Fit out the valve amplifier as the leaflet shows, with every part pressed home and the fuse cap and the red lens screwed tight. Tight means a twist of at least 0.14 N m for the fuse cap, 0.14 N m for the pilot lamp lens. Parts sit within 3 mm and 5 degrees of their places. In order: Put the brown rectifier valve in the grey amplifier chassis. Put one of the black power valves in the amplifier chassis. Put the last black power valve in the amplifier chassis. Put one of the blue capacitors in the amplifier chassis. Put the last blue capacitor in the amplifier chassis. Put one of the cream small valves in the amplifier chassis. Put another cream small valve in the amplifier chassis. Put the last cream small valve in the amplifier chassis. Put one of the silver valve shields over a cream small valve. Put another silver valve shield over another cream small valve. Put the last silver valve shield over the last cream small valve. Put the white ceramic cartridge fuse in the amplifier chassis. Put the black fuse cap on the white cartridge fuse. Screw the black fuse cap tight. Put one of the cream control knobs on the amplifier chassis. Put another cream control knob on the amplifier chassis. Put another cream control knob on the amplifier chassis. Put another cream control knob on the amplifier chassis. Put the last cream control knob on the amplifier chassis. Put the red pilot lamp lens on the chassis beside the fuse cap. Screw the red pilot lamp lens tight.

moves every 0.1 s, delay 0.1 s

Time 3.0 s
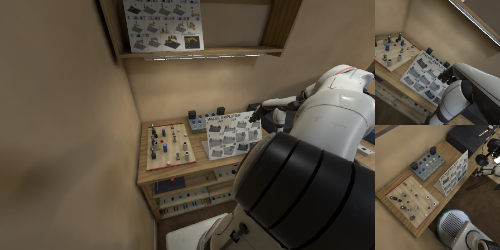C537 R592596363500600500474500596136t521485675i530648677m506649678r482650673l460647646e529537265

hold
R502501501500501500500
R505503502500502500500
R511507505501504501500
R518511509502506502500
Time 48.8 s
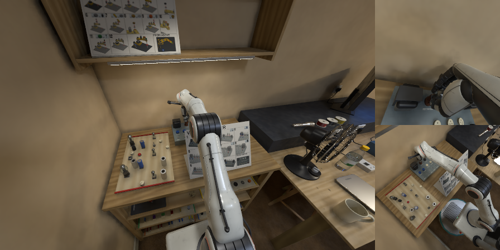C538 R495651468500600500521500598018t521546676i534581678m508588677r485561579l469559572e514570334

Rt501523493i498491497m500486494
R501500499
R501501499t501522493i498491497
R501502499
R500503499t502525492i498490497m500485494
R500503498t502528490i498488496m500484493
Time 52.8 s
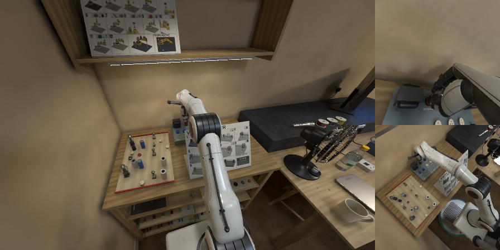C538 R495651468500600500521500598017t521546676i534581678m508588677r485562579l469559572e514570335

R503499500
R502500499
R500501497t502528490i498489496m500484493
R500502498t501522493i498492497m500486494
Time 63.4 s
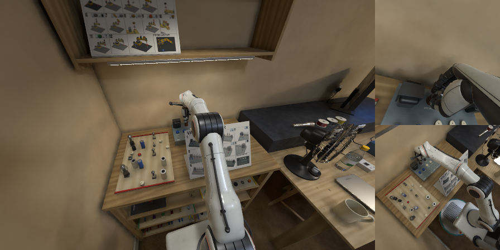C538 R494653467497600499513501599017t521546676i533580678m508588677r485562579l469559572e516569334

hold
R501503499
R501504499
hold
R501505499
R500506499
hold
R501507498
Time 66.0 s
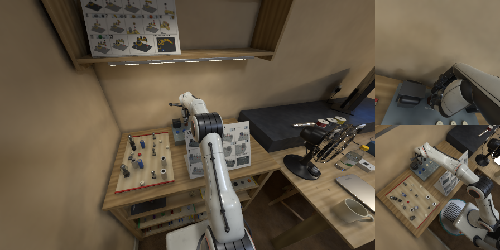C538 R495656468497600500512500599017t521546676i533580677m508588677r485562579l469559572e517571336

hold
hold
hold
hold
R502500499499501500500
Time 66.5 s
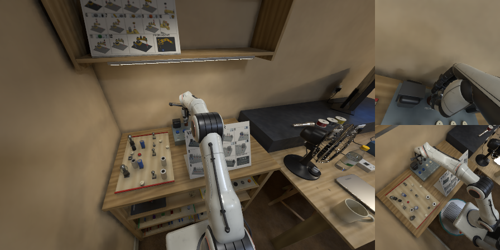C538 R494654467498600500513500599017t521546676i533580678m508588677r485562579l469559572e515569334

hold
hold
R501499499
R501498499
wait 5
Rt502516495i499493497m500492497
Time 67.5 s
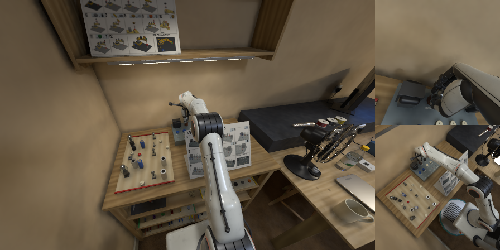C538 R494654467498600499514501599017t521546676i533580678m508589677r485562579l469559572e515569334

Rt500500499i500499500m500499500l500500501
Rt500499500i500501500m500501500l500500501
Rt500499500i499502500m500502500l501500500
Rt500499500i499502500m500502500l501500500
Rt500498500i500503500m500502500
Rt500492500i500513500m500508500r500497504l501497503
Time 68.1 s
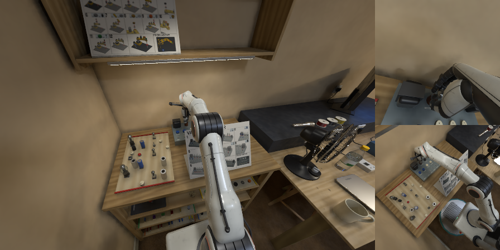C538 R494654467498600499514501599023t521543676i533583678m508591678r485562579l469559572e515569334

Rt500488500i500515499m500513500r500498504l501496505
Ri500518500m500510500r500497509l500499506
Ri500509500m501504500r500499506l501499504
hold
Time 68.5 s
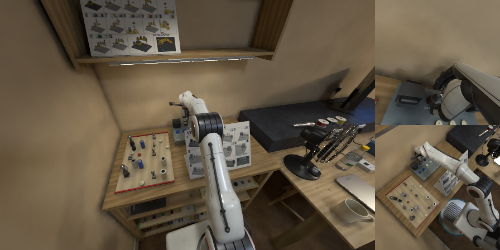C538 R495654467498600499514501599047t521532676i533598677m508603678r486559584l469556577e515569334

Rr500500503l501500502
Rm500499500r500500503l501500503
Rr500500503
R501497499r500500503l500500502
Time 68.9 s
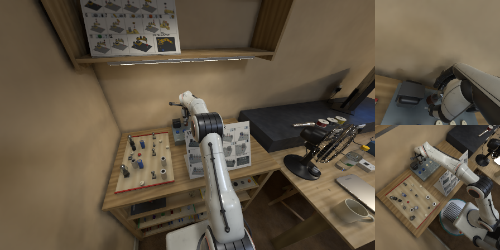C538 R495654467498600499514501599051t521530676i533603678m509603678r486558589l469556580e515569334

R501493499l500500503
R501484499r500499502
R500475499
R498469497500499500500
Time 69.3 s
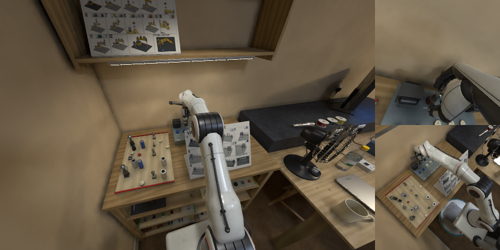C538 R495651467498600499514501599051t521530676i533602678m509602678r486558593l470556584e516569334

R494468495500497500500
R493475495500497500500
R497487497
hold
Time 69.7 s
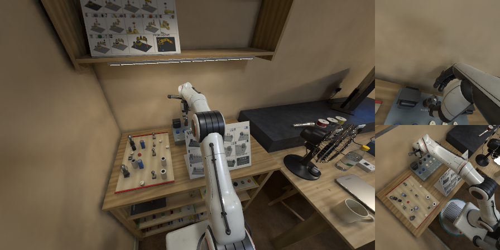C538 R493639466498600500511501599051t521530676i533602678m509602678r486557594l470556584e515566331

hold
hold
R488495491500495499500t500498500i500503500m500503500
R474493483501489499500
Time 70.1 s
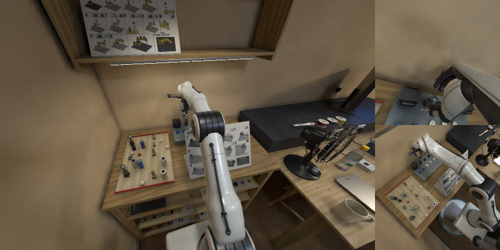C538 R492638466498600499511501599051t521530676i533602678m509602678r486557594l470556584e515566331

R466494478501486499500
R464497476500485500500
R463499476500485500500
R463499476500485500500
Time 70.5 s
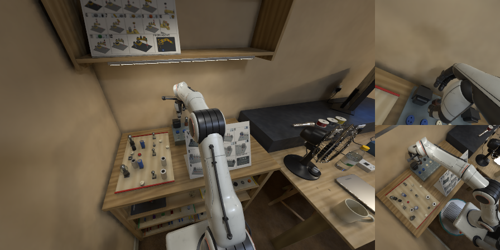C538 R480636458499600500492500600055t521528676i533605678m509605678r486557594l470556584e513560326

R464499477500485500500
R464499477500485500500
R466499479500485500500
R466499481500485501500
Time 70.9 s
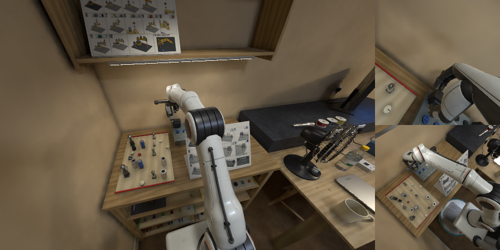C538 R466636449501600501472500596055t521528676i533605678m509605678r486557594l470556584e510557321

R468499483499485501500
R468500484499485501500
R468499484499485501500
R467499484499485501500
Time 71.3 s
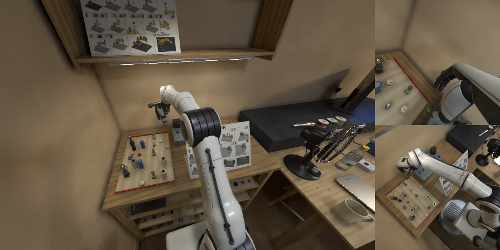C538 R451636442501600501451500587055t521528676i533605678m509605678r486557594l470556584e507557319

R468498485500486501500
R467499485500485501500
R468499485499485501500
R467499485499485501500
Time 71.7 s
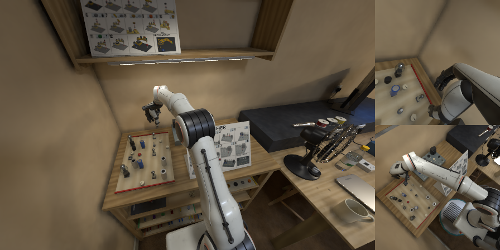C538 R435636434501600501431500572055t521528676i533605678m509605678r486557594l470556584e503559320

R468499485499485502500
R468499485500485502500
R469499486500486501500
R468499485499485501500
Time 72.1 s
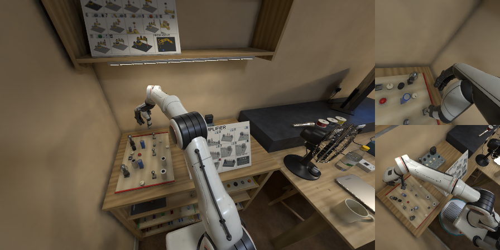C538 R420636428501600501416500555055t521528676i533605678m509605678r486557594l470556584e498563323

R469499485499485501500
R469501485500485501500
R470506486500486501500
R473513488499487501500
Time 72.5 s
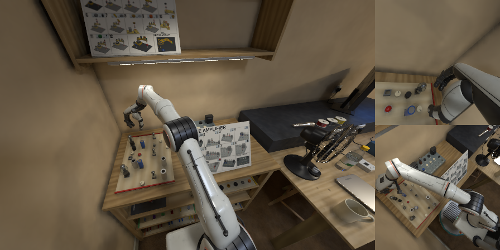C538 R406636422501600501406500534056t521528676i533605678m509605678r486557594l470556584e492570326

R478518491499488501500
R482519493500489501500
R488515496500493501500
R493509497499496501500
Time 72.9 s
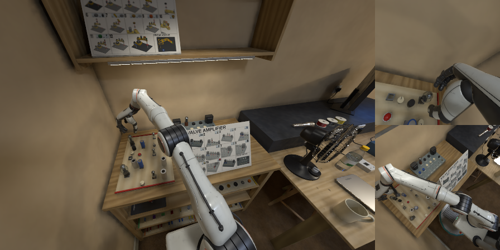C538 R396644418500600501401500516056t521528676i533605678m509605678r486557594l470556584e486582331

hold
R500501499
hold
hold
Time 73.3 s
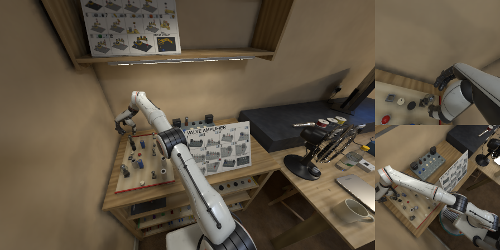C538 R393646417500600500401500512056t521528676i533605678m509605678r486557594l470556584e484586333

hold
R502500500
R501502500501500500500
R501507500
R500512500
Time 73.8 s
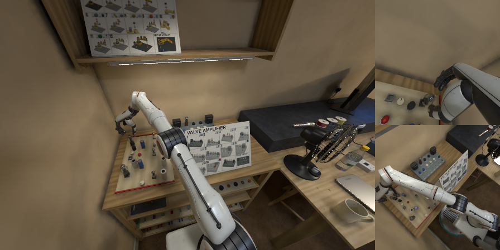C538 R393647418500600500401500512056t521528676i533605678m509605678r486557594l470556584e484586333

R501516500
R501518499
R501516499
R501514499
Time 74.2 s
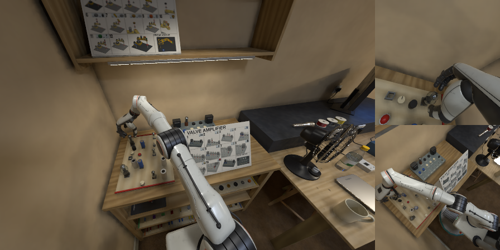C538 R393653418500600501401500512056t521528676i533605678m509605678r486557594l470556584e484587333

R501508500
R501504499
hold
hold
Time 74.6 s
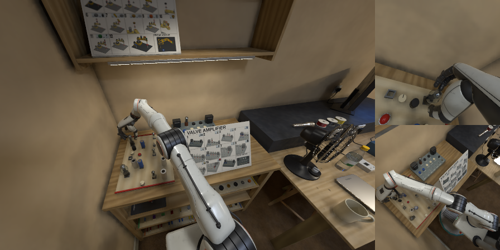C538 R393659418500600501401500512056t521528676i533605678m509605678r486557594l470556584e484587333

hold
hold
Rt501503500i500498500m500497500
Rt501505500i500496500m500495500
Rm500495500
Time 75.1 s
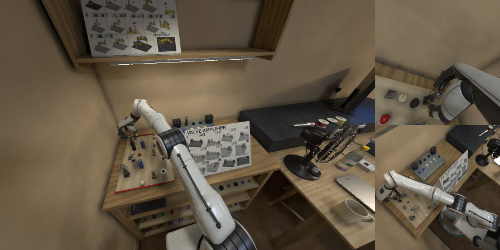C538 R393659418500600501401500512053t521530676i533604678m509603678r486557594l470556584e484587333

Rt500504500i500496500m500495500
Rt500503500i500496500m500495500
Rm500495500
Rt500503500i500496500m500495500
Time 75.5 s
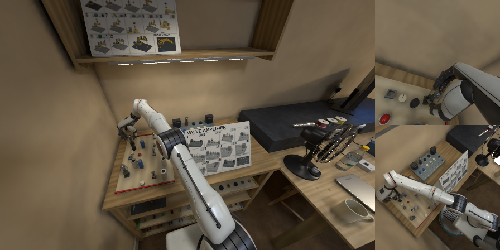C538 R393659418500600501401500512042t522535676i533599678m509597678r486557594l470556584e484587333

Rt500503500i500496500m500495500
Rt500503500m500495500
Rt500498500i500496500m500501500
Ri500496500m500501499
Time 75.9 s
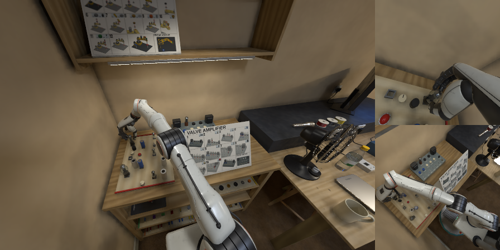C538 R393659418500600501401500512037t522536677i533595678m509593678r486557594l470556584e484587333

Ri500500501
Rt500506499i500501500m500496499r500500499l501500499
Rr500500496l501500497
Rt500505500i500500499l501500496
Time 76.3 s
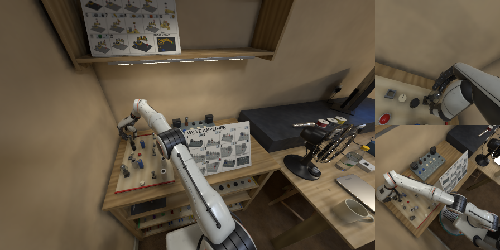C538 R393659418500600501401500512037t522536676i533594678m509593678r486557593l470556584e484587333

Rr500500496l500500496
Rr500501497l500501497
Rt500505499i500499500m500496499r500501497
Rt500509498i500496499m499494498r500501497l500501498
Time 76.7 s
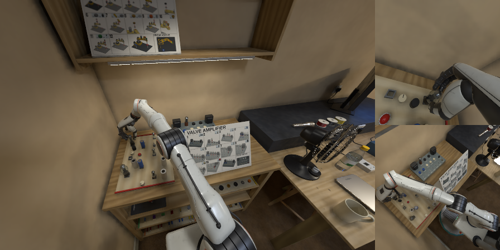C538 R393659418500600501401500512036t522536677i533595678m509593678r486558588l470556579e484587333

R501497499t501515497i499494499m499491498r500501496l500501497
R501495499t501519495i499492498m499489496r500501496l500501497
R501493499t501522494i499491498m500488496r500501496l501501497
R501491500t501522494m500488495r500501497l500501497
